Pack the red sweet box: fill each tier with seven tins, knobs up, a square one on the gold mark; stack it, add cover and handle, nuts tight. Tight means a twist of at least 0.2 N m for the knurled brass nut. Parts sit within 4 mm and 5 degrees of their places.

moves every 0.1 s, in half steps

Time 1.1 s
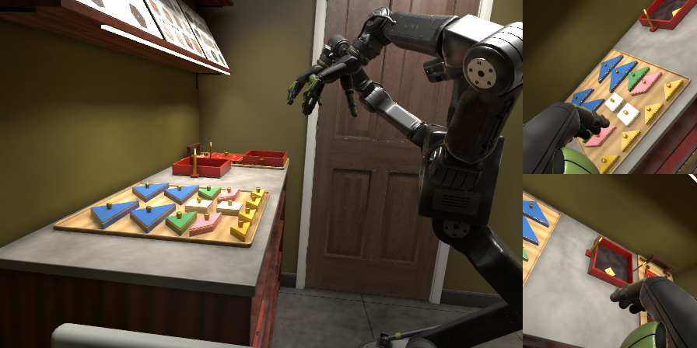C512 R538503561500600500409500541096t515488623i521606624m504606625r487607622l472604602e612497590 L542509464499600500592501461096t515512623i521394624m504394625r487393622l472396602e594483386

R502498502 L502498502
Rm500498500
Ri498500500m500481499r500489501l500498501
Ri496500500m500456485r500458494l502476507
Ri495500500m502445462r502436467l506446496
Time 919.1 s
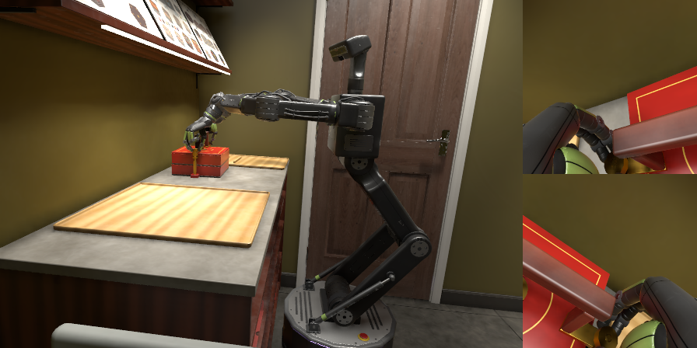C512 R435556655500600500401500515016t516531624i524562625m505563625r490543556l478542551e527501690 L430556595500600499596501528018t514469623i524436625m506437625r490460563l479460557e506509542

Lt504471488i498515495m499515493l501500498
Lt505467486i497516494m500516492r500500497l500500498
Ll500500498
Lr500499497l500500498
Lr500499497l500499498
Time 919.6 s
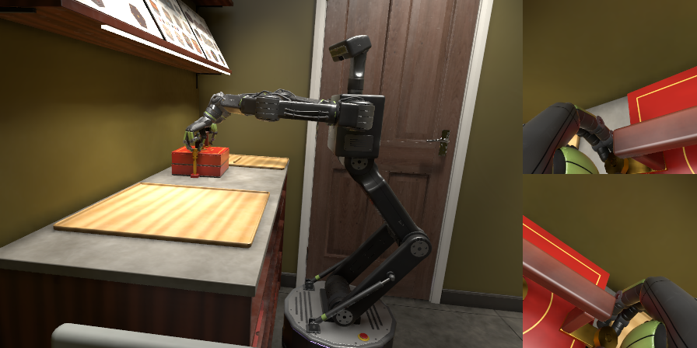C512 R435556655500600500401500515016t516531624i524562625m505563625r490543556l478542551e527501690 L430556595500600499596501528017t514469624i523436625m507437625r490460560l479460554e506509542

hold
hold
Lr499499499l500499498
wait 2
Lt506468485r500499499
hold
L503498504
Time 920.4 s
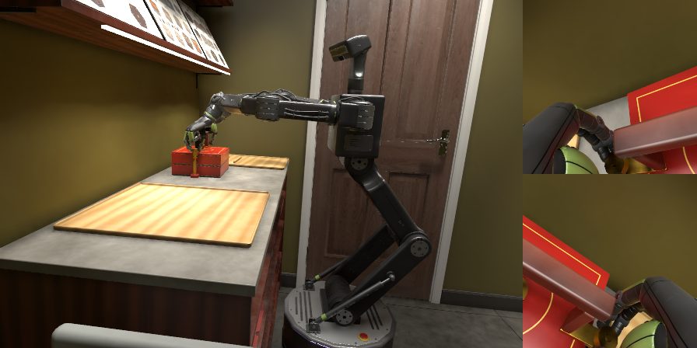C512 R435556655500600500401500515016t516531624i524562625m505563625r490543556l478542551e527501690 L430556595500600499596501528017t514469624i523436625m507437625r490458556l478458551e506509542

hold
hold
L503496504500506500500
L503496504500514500500
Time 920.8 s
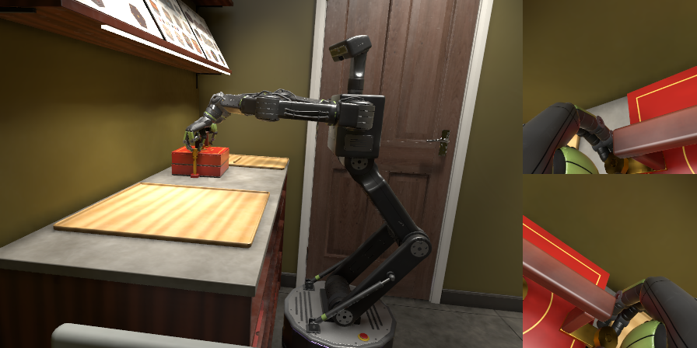C512 R435556655500600500401500515016t516531624i524562625m505563625r490543556l478542551e527501690 L430556595500600499596501527017t514469623i523436625m507437625r490457556l478458551e506509542

R502496500t509535484i496480492 L503498504500516500500
L503498504500516500500
hold
hold
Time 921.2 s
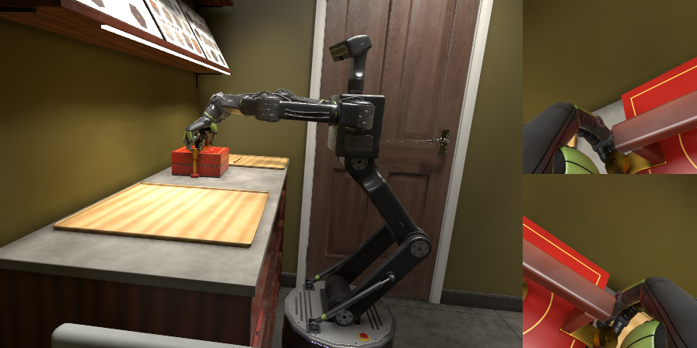C512 R435556655500600500401499516016t515531624i525561625m505563625r490543556l478542551e527501690 L430556595500600498598501518017t516469624i523436625m507438624r490457556l478458551e506510540

hold
L503498506502508500500
L503496506502516500500
L503496506500518500500
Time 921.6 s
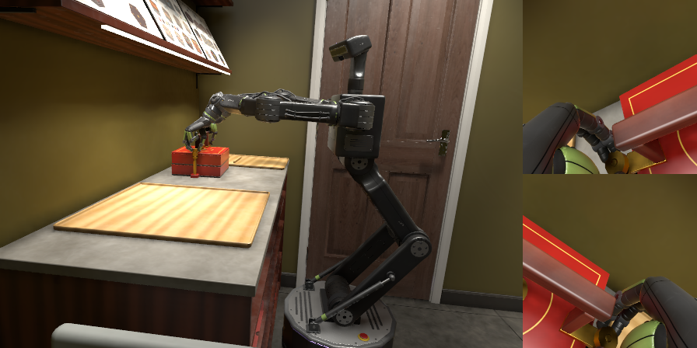C512 R435556655499600500401499516016t515531624i525561625m505563625r490543556l478542551e527501690 L430556595500600499599500514017t516469624i523436625m507438624r490457556l478458551e506510538

L503498506500516500500
L503496508500512502500
hold
hold
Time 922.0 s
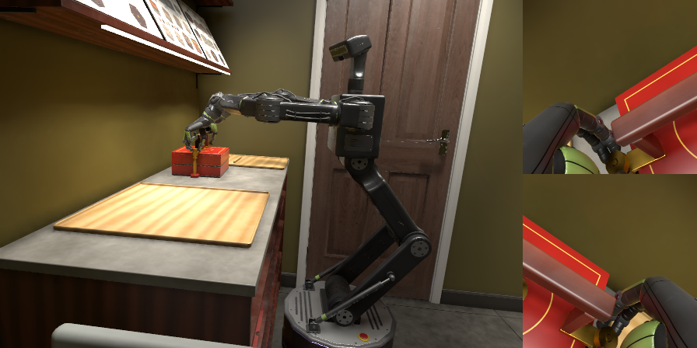C512 R435556655500600500401499516016t515531624i525561625m505563625r490543556l478542551e527501690 L430556595499600498600501505017t518469624i522435625m507439624r490457556l478458551e506510537

Lt500468486i499517494m498514494
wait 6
Lt500468486m501513494
hold
hold
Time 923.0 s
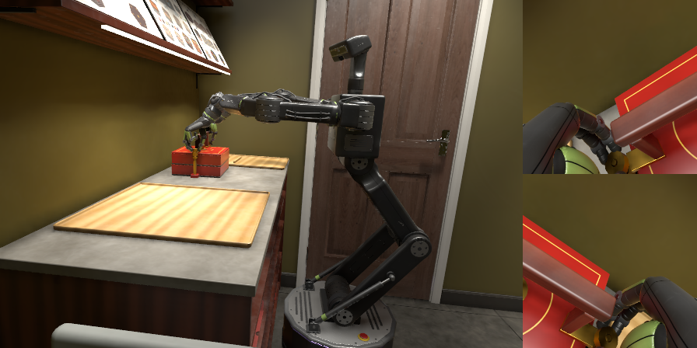C512 R435556655500600500401499516016t515531624i525561625m505563625r490543556l478542551e527501690 L430556595499600499600501505016t517469624i524435625m505439625r490457556l478458551e506510537

L502498502500500500500
Lt499468486
hold
hold
L502498500500500500500
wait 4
Lt499482494i499509497m499507497
Lt500498500i500501500m500501500
Lt500502500i500498500m500498500
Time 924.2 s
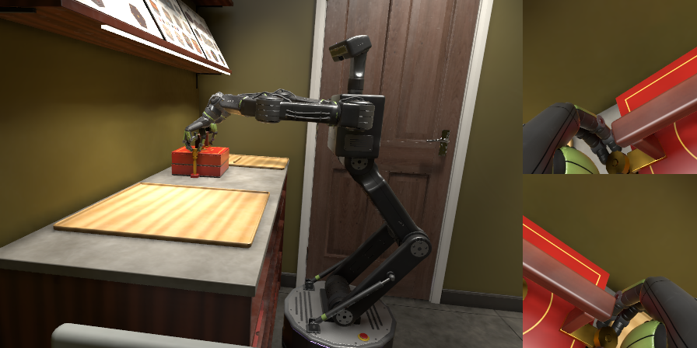C512 R435556655499600500401499516016t515531624i525561625m505563625r490543556l478542551e527501690 L429556595499600498600501506019t516470624i524435625m506439625r490457556l478458551e506510537

Lt500503500i500496500m501496500
Lt500507500i500492500m500490500r500501502l500501501
Lt500508500i500492500m500490500r500501504l500501503
Lt500505500i500498500l500502506
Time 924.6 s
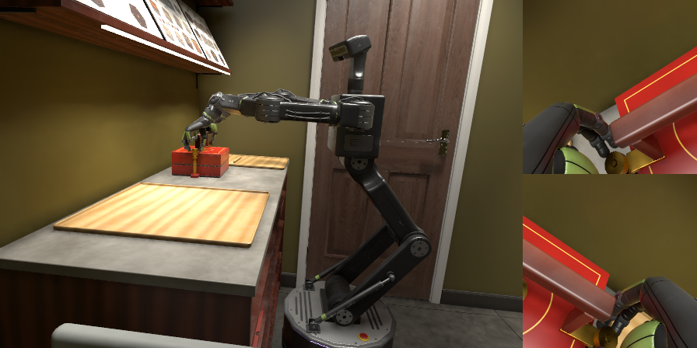C512 R435556655499600500401500516016t515531624i525561625m505563625r490543556l478542551e527501690 L430556595499600498600501506035t516477624i524427625m506429625r490459559l478459553e506510537

Lm500498500r500501506l501501505
Ll500500502
Lr500501505l500500502
Lr500500502l500500502
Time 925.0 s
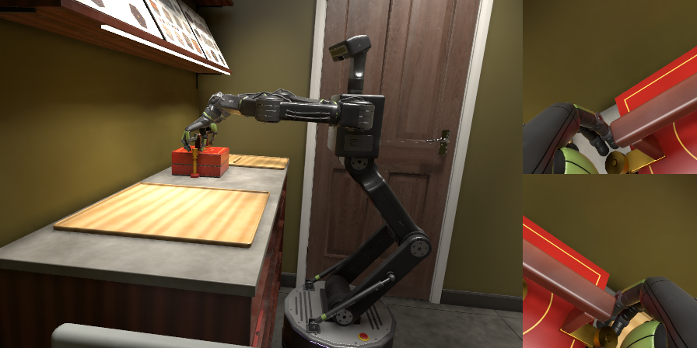C512 R435556655499600500401499516016t515531624i525561625m505563625r490543556l478542551e527501690 L430556595499600498600501506035t515478624i524429625m506428625r490460564l478460557e506510537

Lr500500502
Ll501500502
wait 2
L504498497502502500500
hold
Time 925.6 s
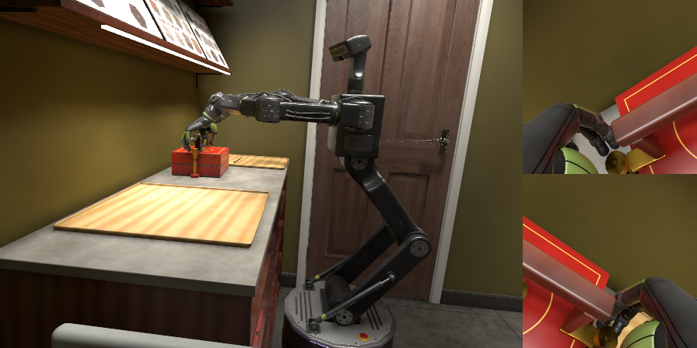C512 R435556655499600500401499516016t515531624i525561625m505563625r490543556l478542551e527501690 L430556595500600499600500505035t515478624i524429625m506428625r490460566l479460559e506510536

hold
L502496500
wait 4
L505498503500494500500
L505498507500484500500
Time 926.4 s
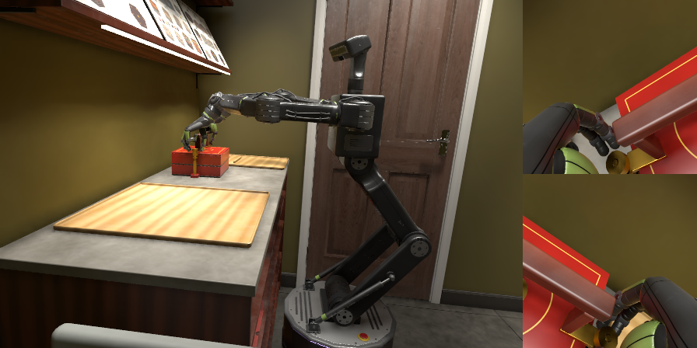C512 R435556655499600500401499516016t515531624i525561625m505563625r490543556l478542551e527501690 L430556595500600499600500507035t515478624i524429625m506428625r490460566l479460559e506510537

L503498506500478500500
L502498502500476500500
L502498500500478500500
L504496499500480500500
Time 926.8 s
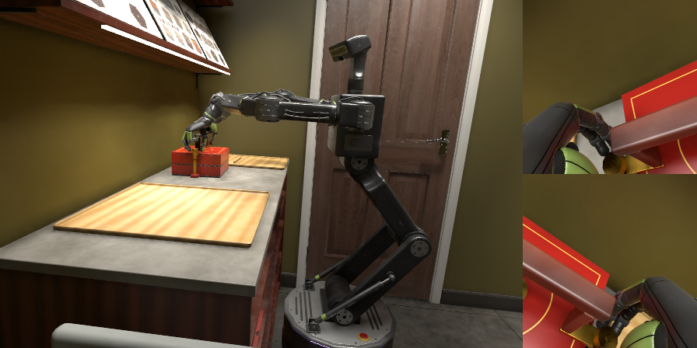C512 R435556655499600500401499516016t515531624i525561625m505563625r490543556l478542551e527501690 L430556596500600499597500523035t515478624i524429625m506428625r490460566l479460559e506510542

L504498499500488500500
L502498500
hold
hold
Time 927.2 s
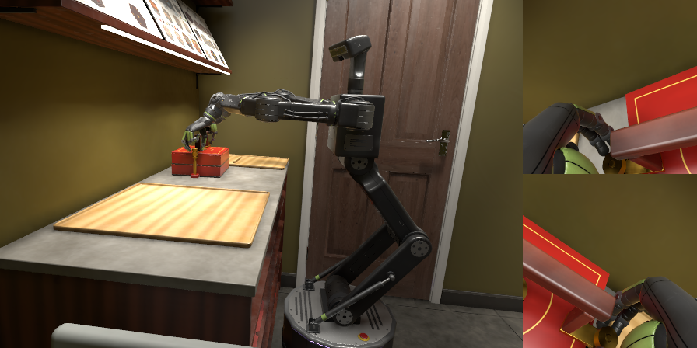C512 R435556655499600500401499516016t515531624i525561625m505563625r490543556l478542551e527501690 L430556596500600499596500528035t515478624i524429625m506428625r490460566l479460559e506510543

Lt500496500i500504500m500504500
hold
Lm500504500
Lt499497500i500504500m500504500
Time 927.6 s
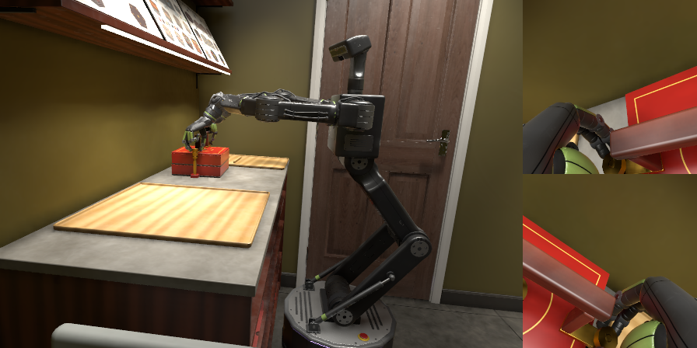C512 R435556655499600500401499516016t515531624i525561625m505563625r490543556l478542551e527501690 L430556596500600499596500528027t516475624i524433625m506432625r490460566l479460559e506510543

Lt499497500i500504500m500504500
Lt500497500m500504500
Lt500496500i499499500m500499500
hold
Lt500496499i499502499m500503499
Lt501486496i499509498m500511497r500500498l500500498
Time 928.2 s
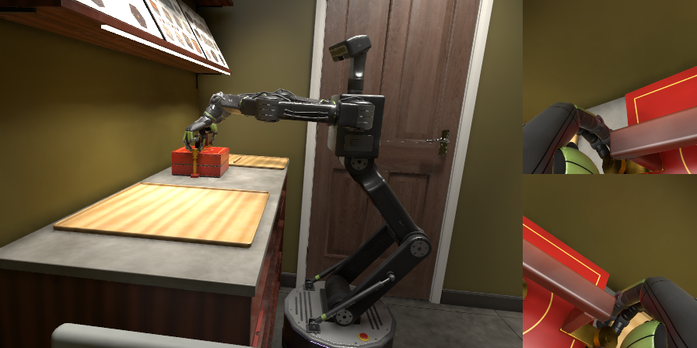C512 R435556655499600500401499516016t515531624i525561625m505563625r490543556l478542551e527501690 L430556596500600499596500528021t515470624i523435625m506434625r490460566l479460559e506510543

Lt503475490i498515496m499516494r500500497
Lt503471488i498516495m499517493l501500497
Lt503473489m499515493r500500497
Lt501480493i499511497m500512495r500500497l501499498
Ll500500498
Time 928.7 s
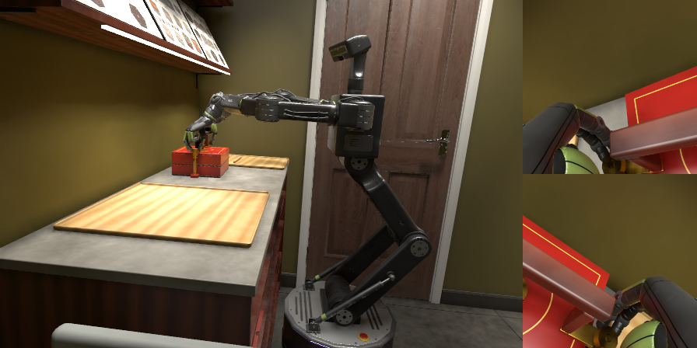C512 R435556655499600500401500516016t515531624i525561625m505563625r490543556l478542551e527501690 L429556596500600499596500528017t516469624i524437625m506436625r490460562l479460556e506510543

Lr500500497l500500498
Lt500479492l500500498
Lt501476490i498513495m500514494r500499497l500499498
Lt501473489i497514495m499515494l500499498
Lt501471488i497515494m499516493r500499498l500499498
Li497515495r500499498
Ll500499499
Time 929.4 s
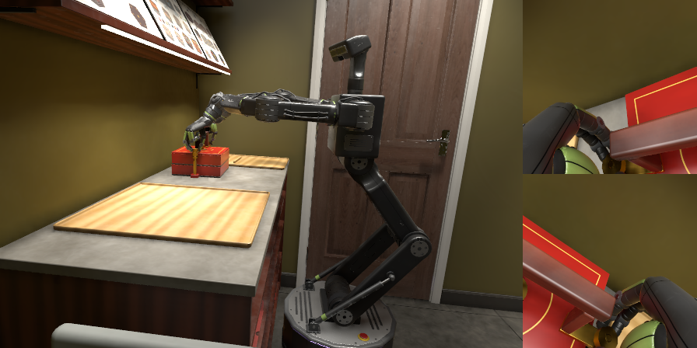C512 R435556655500600500401500516016t515531624i525561625m505563625r490543556l478542551e527501690 L429556596500600499596500528017t516469624i523437625m505436625r490458557l478459551e506510543

hold
Lr499498499
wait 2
L504498499500506500500
L504498499500512500500
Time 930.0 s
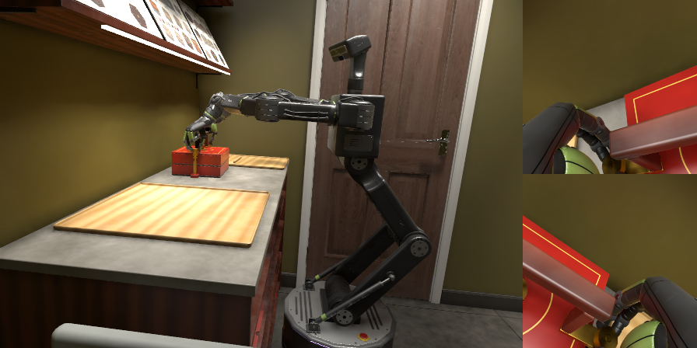C512 R435556655499600500401500516016t515531624i525561625m505563625r490543556l478542551e527501690 L429556596500600499597500526017t516469624i523437625m505436625r490457556l478458551e506510543

L504498499500516500500
L504498499500516500500t500472488
L504498499500510500500
hold
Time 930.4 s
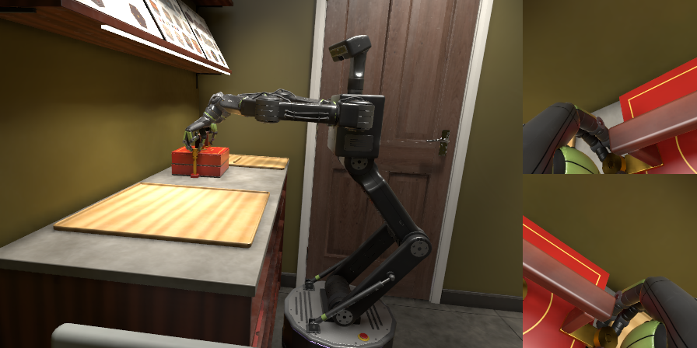C512 R435556655499600500401500516016t515531624i525561625m505563625r490543556l478542551e527501690 L430556596500600499598501517017t517469624i523437625m505437625r490457556l478458551e506511540

Lt497472488
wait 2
L504498499500508500500
L504496499500516500500
L504496499500518500500
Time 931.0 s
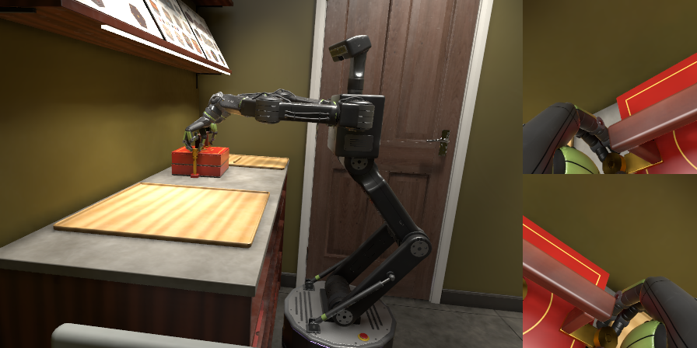C512 R435556655500600500401500516016t515531624i525561625m505563625r490543556l478542551e527501690 L430556596500600499599500512018t517469624i523436625m505437625r490457556l478458551e506511539

L504498499500516500500t496472488i498516494
L504498499500510500500
hold
hold
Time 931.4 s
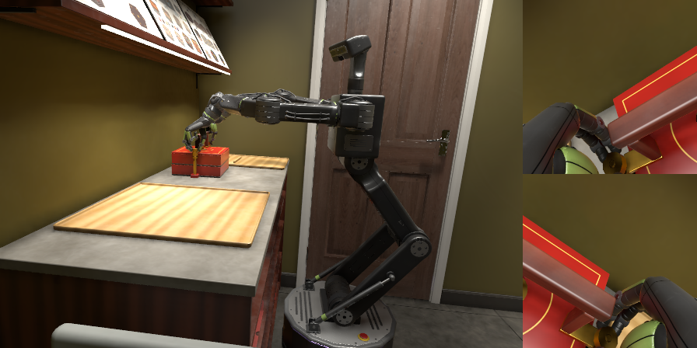C512 R435556655500600500401499516016t515531624i525561625m505563625r490543556l478542551e527501690 L430556596500600499600501505017t514468623i523436625m505437625r490457556l478458551e506511537

L504496501500508500500
L504496501500516500500
L502498502500518500500
L502496502502516500500
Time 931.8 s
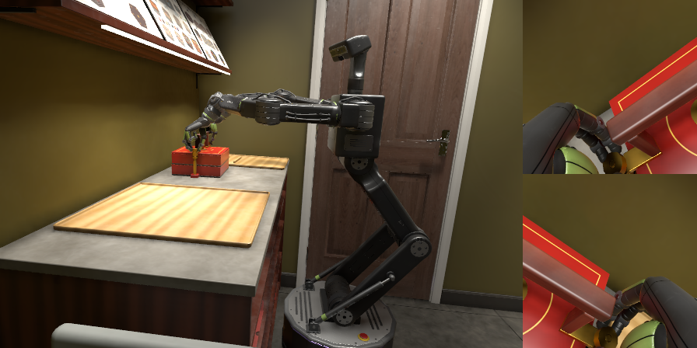C512 R435556655499600500401499516016t515531624i525561625m505563625r490543556l478542551e527501690 L430556596499600499600500496017t514468623i523436625m505438625r490457556l478458551e506512536

L504496501502510500500i498517494m501513494
Rt509534484i495480491
hold
hold
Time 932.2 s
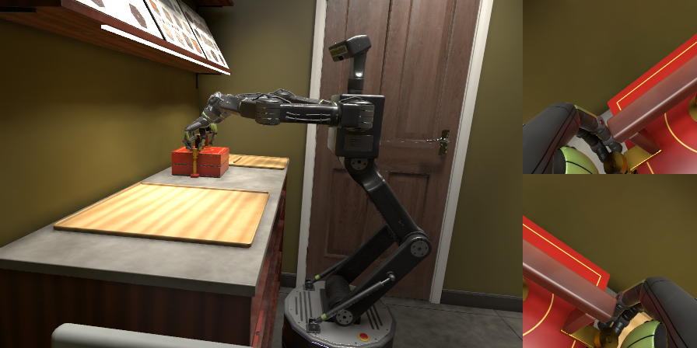C512 R435556655499600500401499515017t514531624i522562625m505563625r490543556l478542551e527501690 L430556596500600499600500493017t514468623i524436625m506437625r490457556l478458551e506512534

Ri497481492
hold
L503496504500504500500
Re497502494 L503498504500508500500e500496500
L505498503500514502500
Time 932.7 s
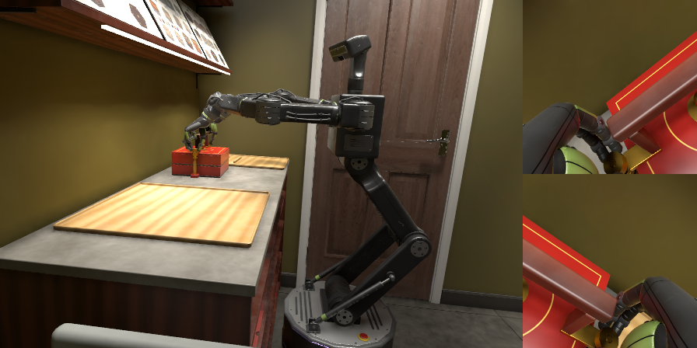C512 R435556655499600500401499515017t514531624i522562625m505563625r490543556l478542551e527501690 L430556596499600499600500490017t515468623i524436625m506438625r490457556l478458551e506512534

L505496503500518502500
L503498504500518500500
hold
hold
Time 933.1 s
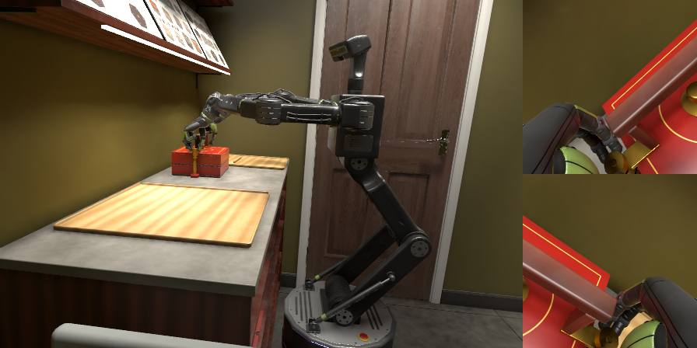C512 R435556655499600500401499515017t514531624i522562625m505563625r490543556l478542551e527501690 L430556596499600499598501482016t516469624i524436625m506438624r490457556l478458551e506512532

hold
L505498505500510500500
L505496505500516500500
L505498505502520500500
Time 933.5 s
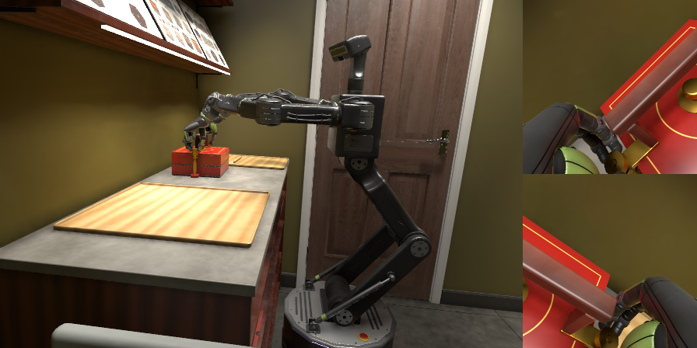C512 R435556655500600500401499516017t514530624i522562625m505563625r490543556l478542551e527501690 L430556596499600499597500475016t517469624i524436625m506439624r490457556l478458551e506512532

Rt509535484i498481492 L503498506502518500500i497518493m500511495
L505496505500512500500
hold
Lt494472488
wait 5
Lt493473488m501510496
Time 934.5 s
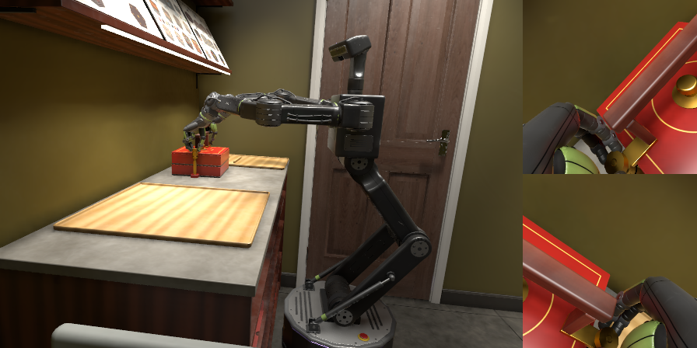C512 R435556655499600500401499516017t514531624i522562625m505563625r490543556l478542551e527501690 L430556595499600499595500470016t518468624i524436625m505439624r490457556l478458551e506513531

hold
hold
hold
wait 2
Lt492473489
